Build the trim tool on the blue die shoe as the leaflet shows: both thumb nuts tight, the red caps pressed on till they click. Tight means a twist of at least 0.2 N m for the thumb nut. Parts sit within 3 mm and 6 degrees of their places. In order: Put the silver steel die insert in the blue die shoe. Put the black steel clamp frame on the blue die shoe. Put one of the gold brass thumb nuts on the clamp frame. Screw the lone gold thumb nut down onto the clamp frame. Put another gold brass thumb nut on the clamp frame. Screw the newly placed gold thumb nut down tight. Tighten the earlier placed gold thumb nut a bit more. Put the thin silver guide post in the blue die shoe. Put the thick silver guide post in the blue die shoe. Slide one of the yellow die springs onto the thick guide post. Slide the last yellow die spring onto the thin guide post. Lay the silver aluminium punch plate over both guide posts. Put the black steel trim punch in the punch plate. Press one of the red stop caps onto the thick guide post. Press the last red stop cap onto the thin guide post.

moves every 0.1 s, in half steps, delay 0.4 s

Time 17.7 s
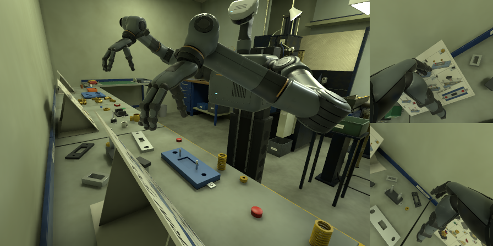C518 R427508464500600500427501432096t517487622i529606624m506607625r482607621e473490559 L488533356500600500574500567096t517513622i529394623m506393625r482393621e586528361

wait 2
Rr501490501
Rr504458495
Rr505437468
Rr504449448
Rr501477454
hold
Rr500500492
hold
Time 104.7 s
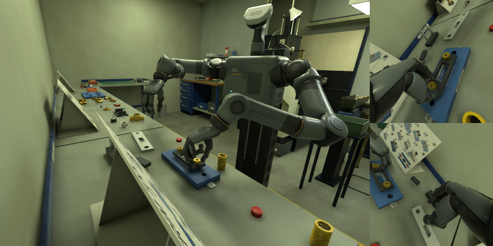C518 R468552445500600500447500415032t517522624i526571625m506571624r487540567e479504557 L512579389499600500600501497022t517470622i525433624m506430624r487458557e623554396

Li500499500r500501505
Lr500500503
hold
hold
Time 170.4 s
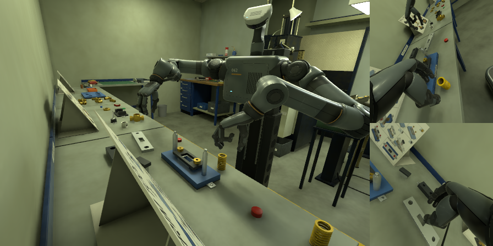C518 R457555456500600500438500422029t517524623i526570625m506570625r487540567e482504564 L539568393500600500590500456046t517484623i526422624m506422624r487460567e645544393

R487498512
hold
hold
hold
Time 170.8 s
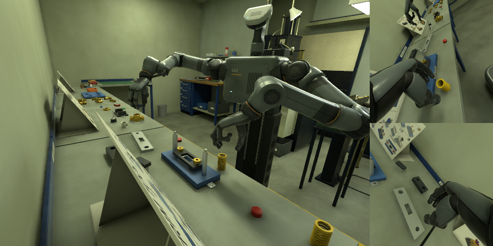C518 R445552470500600499446499416029t517524623i526570625m506570625r487540567e490494574 L539568394500600499589500455046t517484623i526422624m506422624r487460567e644545393

L498506504
L497514508
L494524514
L491532517
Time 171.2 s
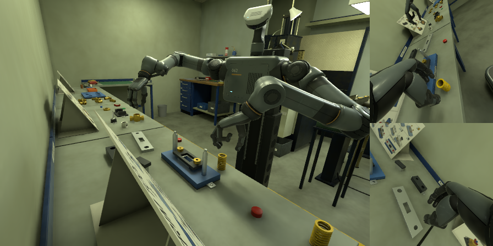C518 R444552470500600500446500416029t517524623i526570625m506570625r487540567e490493575 L539569394500600499589500455046t517484623i526422624m506422624r487460567e644545393

L491540517
L492544515
L494538508
L497530503t500498500i500502500m500502500
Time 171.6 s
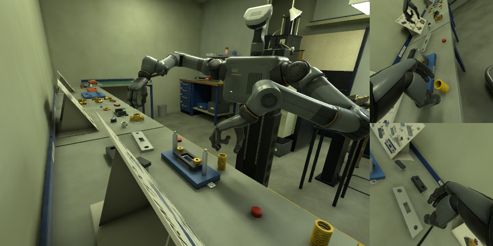C518 R444552470500600500446500416029t517524623i526570625m506570625r487540567e490493575 L538572396500600499589500455046t517484623i526422624m506422624r487460567e644546393

L501522501501500501500t500496500m500501500
L501512501t500498500
L500506500t500497500i500501500m500501500
Lt500492499i500504500m500504500r500500498
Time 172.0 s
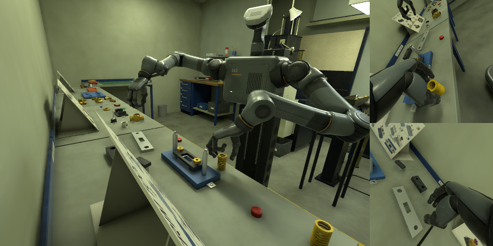C518 R444552470500600500446500416029t517524623i526570625m506570625r487540567e490493575 L536581399500600499589500455046t517484623i526422624m506422624r487460567e644549395

Lt500499500i500501500m500500501r500501500
Lt500500501i500502500m500501500r500500501
Lt500498501i500504500m500504500r500500501
Lm500505500
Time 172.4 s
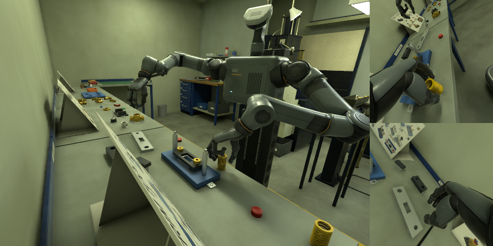C518 R444552470500600500446500416029t517524623i526570625m506570625r487540567e490493575 L536584399500600500589500455040t517481623i526424625m506424624r487460567e644551396

Lt500495500i500504500m500504500
Lt500495500i500504500m500505500
Li500505500m500505500
Lt500500499i500501500m500500501
Lt500495498i500501499m500501499r500500499
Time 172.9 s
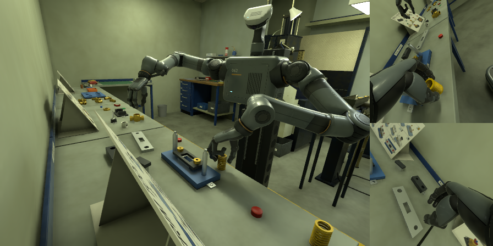C518 R444552470500600500446500416029t517524623i526570625m506570625r487540567e490493575 L536584399499600500589500455033t517477624i526428625m506428624r487460567e644551396

Lt501489497i500503499m500503498r500500497
Lt501486497i500506499m500506498
Lm500506498r500500497
Lr500500497
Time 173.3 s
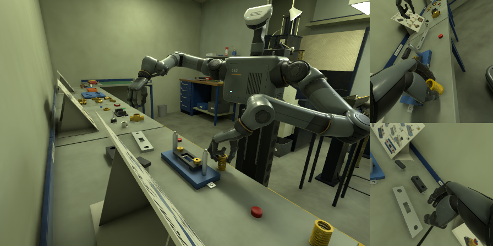C518 R444552470500600500446500416029t517524623i526570625m506570625r487540567e490493575 L536583399499600500589500455027t517475624i525431625m506431625r487460567e644551396

Lr500500497
Lr500500497
Lr500500497
L500498500
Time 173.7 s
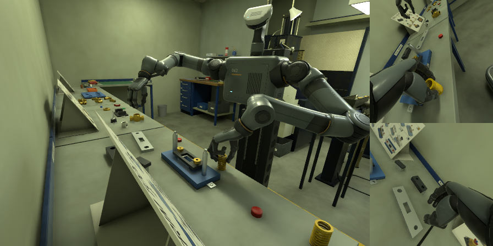C518 R444552470500600500446500416029t517524623i526570625m506570625r487540567e490493575 L536584399499600500589500455024t517472623i525431625m506431624r487460563e644551396

L500490500r500499498
L497480503500498500500
L486466508500492500500
L471454513500484500500i499507498r500499499
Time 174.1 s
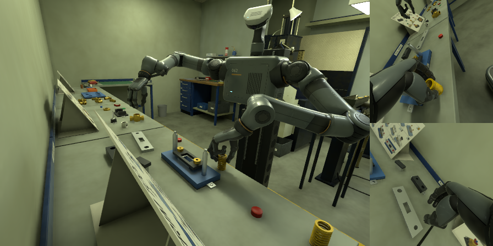C518 R444552470500600500446500416029t517524623i526570625m506570625r487540567e490493575 L536584399499600500589500455024t517472623i525432625m506431624r487460559e644551396

L451444524500474500500
L434438532500466500500
L422436537500460500500
L418436541500456500500
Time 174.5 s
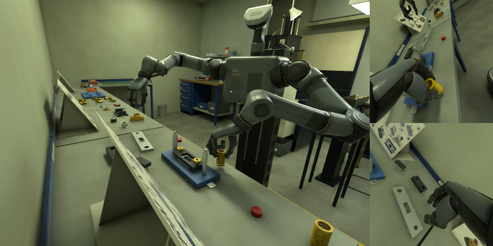C518 R444552470500600500446500416029t517524623i526570625m506570625r487540567e490493575 L534578400500600500591500459024t517472623i525432625m506431624r487459558e643550395

L415438541499456501500
L415440541499456501500
L417450540500458500500
L421462539499460501500
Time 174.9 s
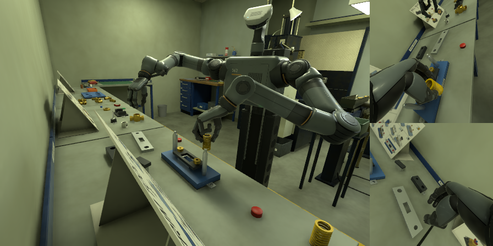C518 R444552470500600500446500416029t517524623i526570625m506570625r487540567e490493575 L522567406500600500598500480024t516472623i525432624m506431624r487458557e629550393

L434480532499468501500
L451494524499478501500
L471504513499488501500
L489506505501494501500
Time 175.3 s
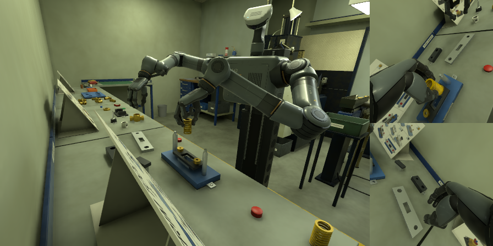C518 R444552470500600500446500416029t517524623i526570625m506570625r487540567e490493575 L501553416501600500599499517024t516472623i525432624m506431624r487458557e605547393

L499504501501498501500
hold
hold
hold
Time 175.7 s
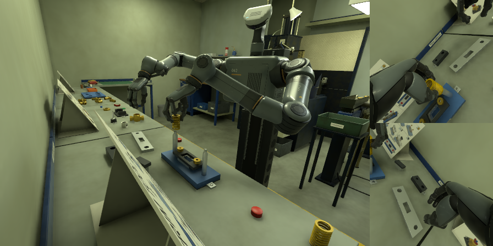C518 R444552470500600500446500416029t517524623i526570625m506570625r487540567e490493575 L492552421501600500595500531024t516472623i525432624m506431624r487458557e591544397

Lt503489498i500506499m500506498r500499499
hold
hold
L499504499
L497510497
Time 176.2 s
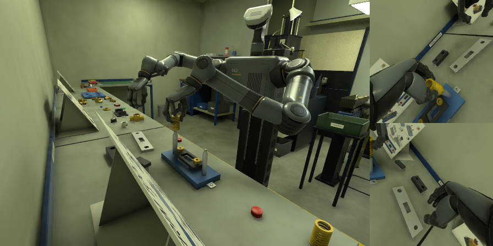C518 R444552470500600500446500416029t517524623i526570625m506570625r487540567e490493575 L492552421500600500595500531024t516472623i525432624m506431624r487458557e591544398

L496524498
L497536500t500488497
L500550500
L501560499
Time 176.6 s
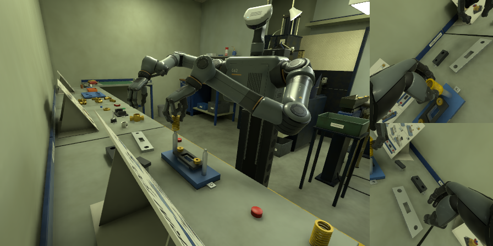C518 R444552470500600500446500416029t517524623i526570625m506570625r487540567e490493575 L492553421500600500595500531024t518473624i525432625m506432624r486457556e591544398

L500562500
L500562500
L500554500
L500544500
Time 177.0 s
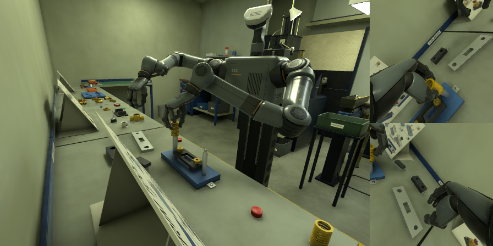C518 R444552470500600500446500416029t517524623i526570625m506570625r487540567e490493575 L491560420500600500595500531024t517472624i525432625m506432624r486457556e593547398

L500530503
L501518501
L500508500
hold
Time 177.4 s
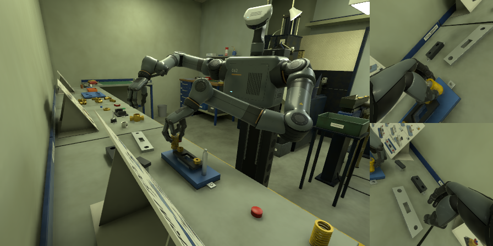C518 R444552470500600500446500416029t517524623i526570625m506570625r487540567e490493575 L491573420500600500595500531024t517472624i525432625m506432624r486457556e597552400

hold
L500502500
hold
hold
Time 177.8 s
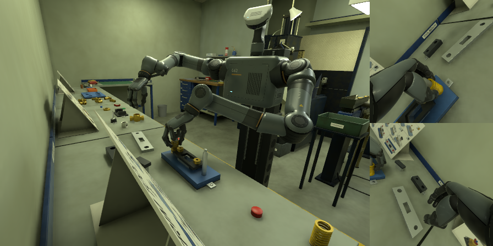C518 R444552470500600500446500416029t517524623i526570625m506570625r487540567e490493575 L491578420500600500595500531024t517472624i525432625m506432624r486457556e598554401

hold
L501500499t502491498i500505499m500505499
Lt501497500i500502500m500502500
Lt500501500i500499500m500499500
Lt500501500i500499500
Lt500502500i500498500m500498500
Lt500502500i500498500m500498500
Lt500507500i501495500m500494500r500501502
Lr500501505
Lm500497500r500501505
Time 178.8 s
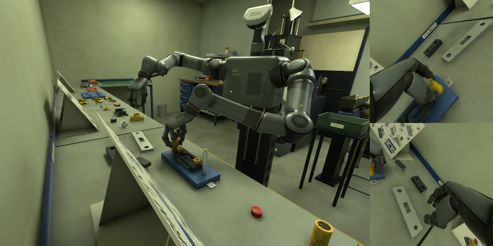C518 R444552470500600500446500416029t517524623i526570625m506570625r487540567e490493575 L491578420500600500595500531028t517475624i526430625m506430625r486457556e598554401

Lr500501505
Lr500501505
Lr500501504
Lr500501503
hold
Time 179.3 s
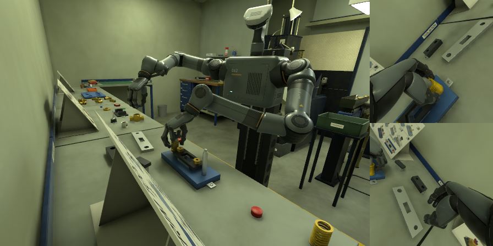C518 R444552470500600500446500416029t517524623i526570625m506570625r487540567e490493575 L491578420500600500595500531040t517481624i526425625m506424625r487458560e598554401

hold
Lr500500501
L500498500
hold
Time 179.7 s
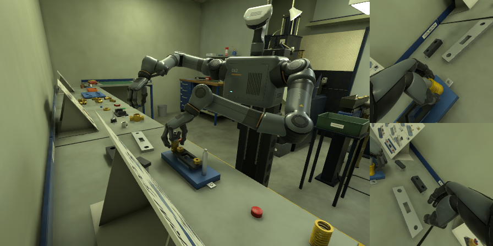C518 R444552470500600500446500416029t517524623i526570625m506570625r487540567e490493575 L491578420500600500595500531040t517481624i526425625m506424625r487460566e598554401

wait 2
L500492500
L500480500
L500460500
L503446497
L510438490
L521440475t500502500i500498500m500498500
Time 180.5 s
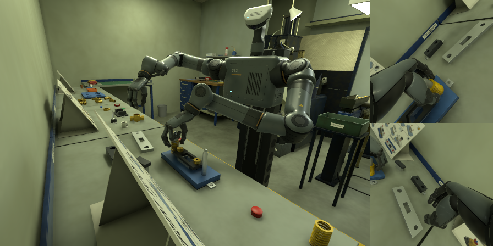C518 R444552470500600500446500416029t517524623i526570625m506570625r487540567e490493575 L491577420500600500595500531040t517481624i526425625m506424625r487460567e598554401

L538450456t500503500i500497500
L556466437m500498500e553486469
L569482422
L578490413
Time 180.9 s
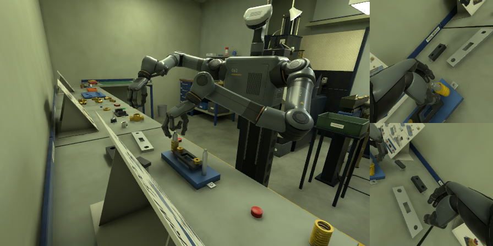C518 R444552470500600500446500416029t517524623i526570625m506570625r487540567e490493575 L492565419500600500595500531040t517481624i526425625m506424625r487460567e596550399

L582494412
L582498412
L581500411
L582504409
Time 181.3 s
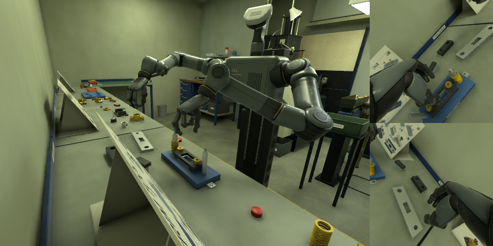C518 R444552470500600500446500416029t517524623i526570625m506570625r487540567e490493575 L505559404499600500595501531045t517484624i526422625m506422625r487460567e607548393

L582506412
L582510412
L582512412
L581514411
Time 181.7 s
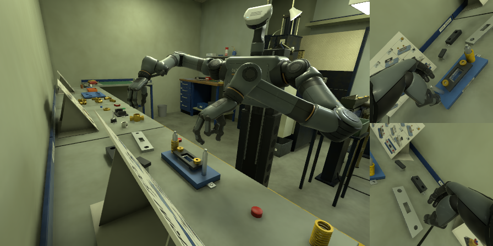C518 R444552470500600500446500416029t517524623i526570625m506570625r487540567e490493575 L523558384499600500595501532045t517484624i526422625m506422625r487460567e627547391

L581514411
L581516411
L581516411
L582516412
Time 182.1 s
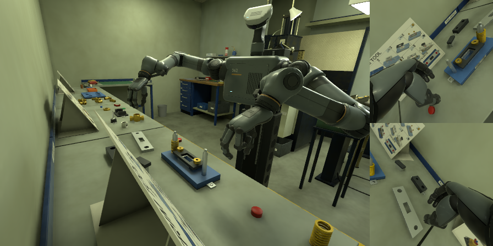C518 R444552470500600500446500416029t517524623i526570625m506570625r487540567e490493575 L541561364499600500595501532046t517484624i526422625m506422625r487460567e644544392

L582514412
L579514412
L569512422
L560510435
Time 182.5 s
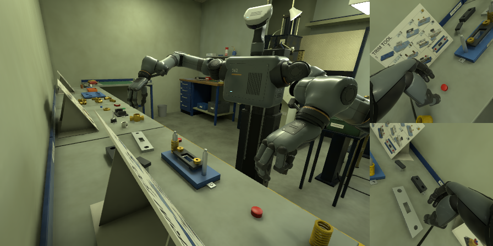C518 R444552470500600500446500416029t517524623i526570625m506570625r487540567e490493575 L556564347499600500595501532046t517484624i526422625m506422625r487460567e655541395

L542508455
L526504473
L510500488
hold
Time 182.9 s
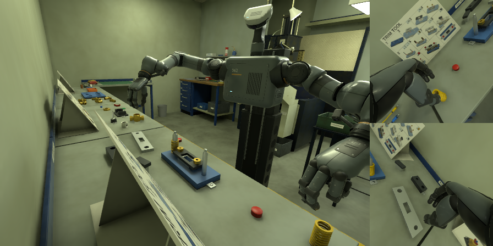C518 R444552470500600500446500416029t517524623i526570625m506570625r487540567e490493575 L575568327499600500595500532046t517484624i526422625m506422625r487460567e658538395

hold
hold
hold
L497508503500502500500
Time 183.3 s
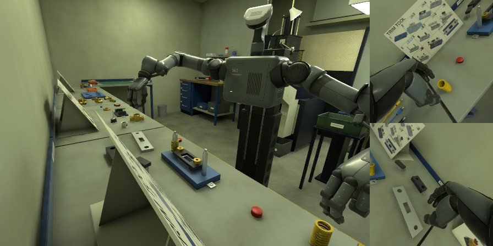C518 R444552470500600500446500416029t517524623i526570625m506570625r487540567e490493575 L580568321500600500595500532046t517484624i526422625m506422625r487460567e658537395

L493514504
L486526505
L481534506
L483542508
L487544507
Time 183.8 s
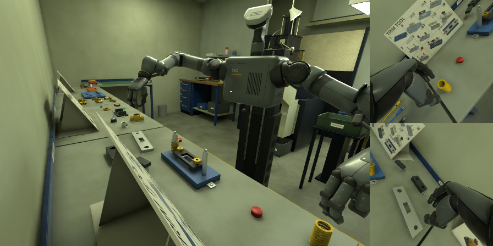C518 R444552470500600500446500416029t517524623i526570625m506570625r487540567e490493575 L579569322500600500595500531046t517484624i526422625m506422625r487460567e658537395

L491542505
L496532501t500498500i500502500m500502500
L499522501t500494499r500500499
L500512500t500498500r500500499
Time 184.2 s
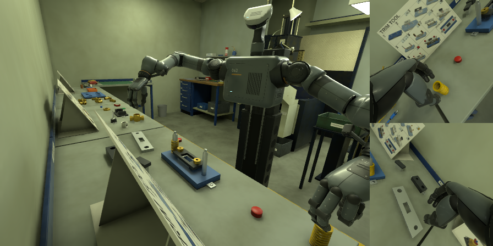C518 R444552470500600500446500416029t517524623i526570625m506570625r487540567e490493575 L576576323500600500595500531046t517484624i526422625m506422625r487460567e656540395

L500506500r500500499
Lr500500501
Lr500500501
Lt500497500i500504500m500503500
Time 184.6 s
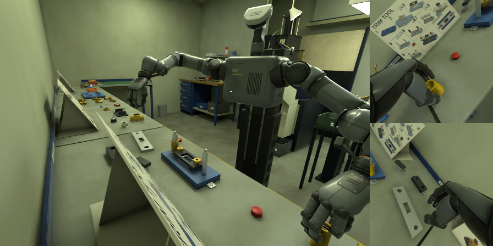C518 R444552470500600500446500416029t517524623i526570625m506570625r487540567e490493575 L574583324500600500595500531042t517482624i526424625m506424625r487460567e655543397

Lt500494500i499506500m500509500
Li499506500m500510500
Lt500495500i499506500m500505500
Lt500495500i499505500m500504500
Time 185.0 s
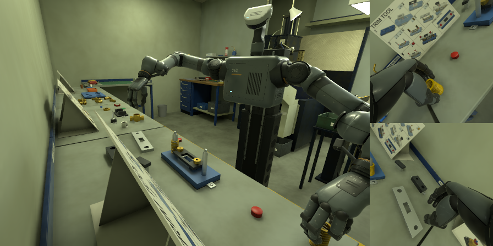C518 R444552470500600500446500416029t517524623i526570625m506570625r487540567e490493575 L574584324500600500595500531041t517482624i526424625m506424625r487460567e655544397

Lt500498500i500502500m500501500
Lt501495499i500502499m500503499r500500499
Lt501490497i500505498m500505497r500500497
Lt501487496i500506498m500507497
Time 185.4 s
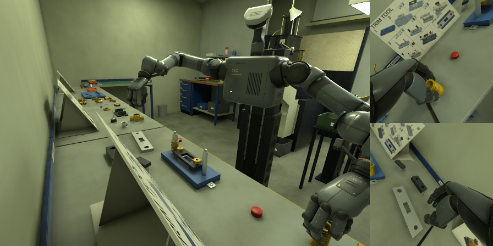C518 R444552470500600500446500416029t517524623i526570625m506570625r487540567e490493575 L574584324500600500595500531027t517476624i525432625m506433625r487460567e655544397

Lt501488497r500500497
Lt501488497i499507499m500507498r500500497
Lr500500497
Lr500500497
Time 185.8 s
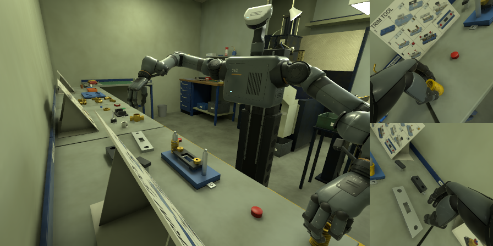C518 R444552470500600500446500416029t517524623i526570625m506570625r487540567e490493575 L574584324500600500595500531024t517474624i525433624m506434624r487460565e655544397

L501498501
L501492501r500500497
L499484501500498500500
L488472511500496500500
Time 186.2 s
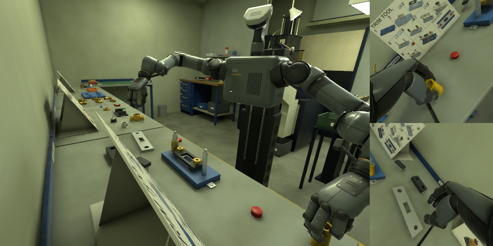C518 R444552470500600500446500416029t517524623i526570625m506570625r487540567e490493575 L574584324500600500595500531024t517474623i525434625m506434624r487460561e655544397

L478464523500494500500r500499499
L463458537500490500500
R500500503 L450456549500488500500
L439458560500486500500r500499499
